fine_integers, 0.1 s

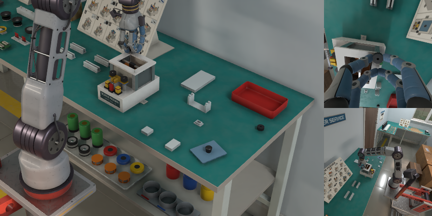R 817 71 152, 2 -6 -100, 99 16 1, 18, tips 18 -17 147, 18 17 147, -18 5 143, -18 -5 142. Base. Camera -389 -1053 1100, 62 51 -59, 64 -76 2
81726,7139,15244,19954,23554,-601,1789,1811,-1667,14653,1842,1723,14677,-1842,479,14270,-1842,-545,14244,0,0,0

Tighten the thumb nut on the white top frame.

81497,7068,15244,22147,21559,-679,311,1827,645,13553,1742,-1575,12976,-1842,-1571,13083,-1842,1356,13145,0,4,2
